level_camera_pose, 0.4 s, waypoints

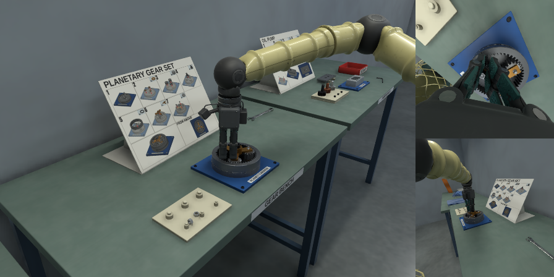R 60 451 828, 0 100 -1, 6 1 100, 12. Base. Camera 530, 0 44 90, 100 0 0
R515613457500600499506501600012 B500500500

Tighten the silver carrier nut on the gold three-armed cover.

R514613455500600500477500597026
